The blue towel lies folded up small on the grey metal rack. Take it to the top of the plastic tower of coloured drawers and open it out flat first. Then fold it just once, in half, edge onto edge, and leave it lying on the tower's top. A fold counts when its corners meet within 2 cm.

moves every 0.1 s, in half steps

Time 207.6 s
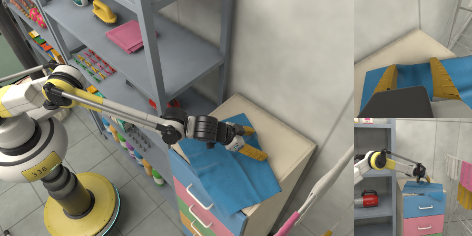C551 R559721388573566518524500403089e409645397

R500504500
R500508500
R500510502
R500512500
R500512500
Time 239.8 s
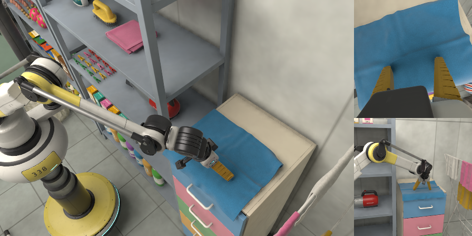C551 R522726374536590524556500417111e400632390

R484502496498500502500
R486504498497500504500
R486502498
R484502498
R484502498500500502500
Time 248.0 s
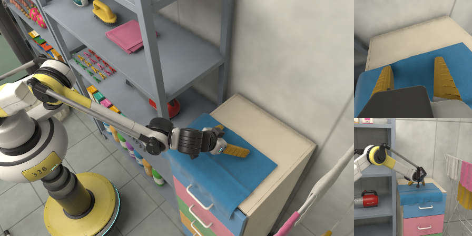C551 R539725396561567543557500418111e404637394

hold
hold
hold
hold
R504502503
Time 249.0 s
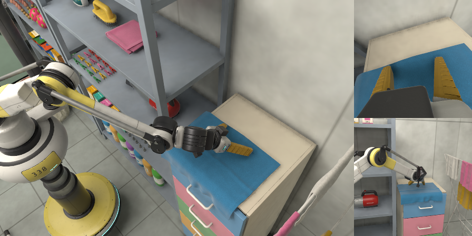C551 R543725398561567543557500418111e406640394

R524502515
R526502516
R526504514
R526504514
R526504514500500500500
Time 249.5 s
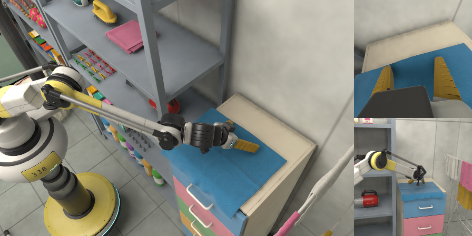C551 R549725402561567543558500418111e409645396

R526504516
R526502516
R526504516
R526504514
R526502514
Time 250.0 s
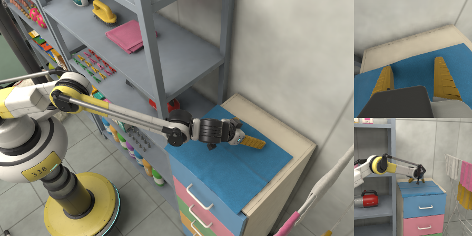C551 R555725405560567543558500418111e411653397

R528504516
R524504515
R522504513
R521504511
R515504510
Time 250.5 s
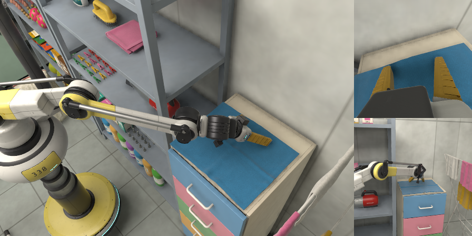C551 R561725408560567543558500418111e414662399

R511504508
hold
hold
hold
R500492498
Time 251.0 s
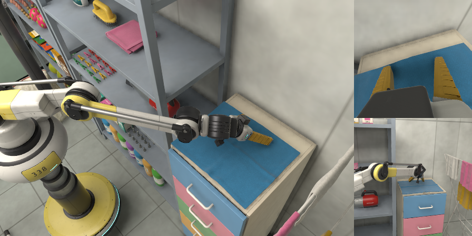C551 R562725408561567543558500418111e415664399

R498480498
R493468493
R487458488
R479452479495500505500
R472454470490500513500
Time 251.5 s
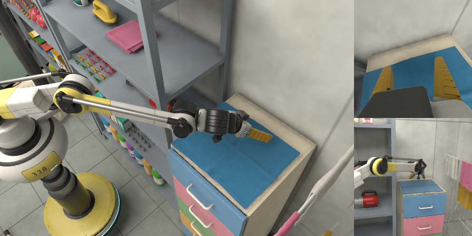C551 R558715405559570541557500418111e412655398

R463460459490502517500
R458466450488502516500
R453468443487502518500
R450468441487502518500
R450472441487500518500
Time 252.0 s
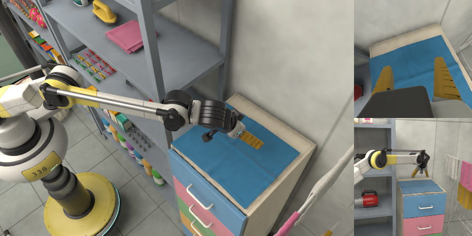C551 R546706391547582532556500417111e408644396

R447472442487500518500
R449472445487502518500
R451472447487504518500
R453470447487504520500
R455472447487502520500
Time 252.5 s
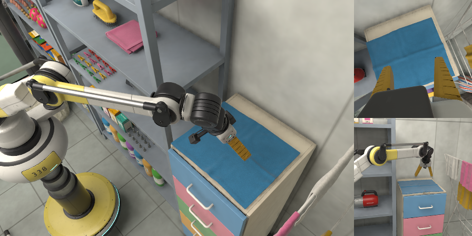C551 R533698376533592522554500416111e404637392

R462474454490502517500
R467476461490502515500
R476484470492502511500
R485490480495502507500
R491496489
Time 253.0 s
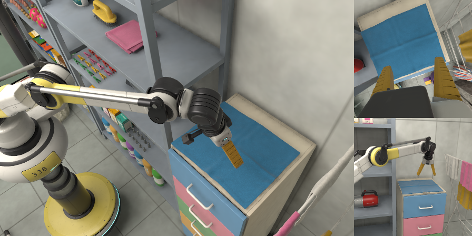C551 R526693368524596515553500415111e404638390

hold
hold
hold
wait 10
R498500498502502500500
R498500498504506501500
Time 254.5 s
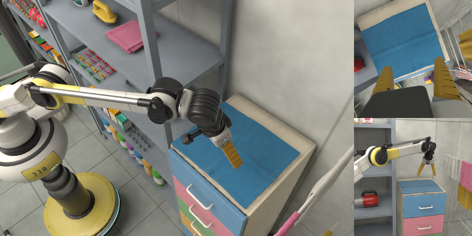C551 R525694367524596515552501414111e404638390

R499500494504510501500
R499500494506514501496
R499500492508518499500
R499502490510522499493
R500502488512526500500
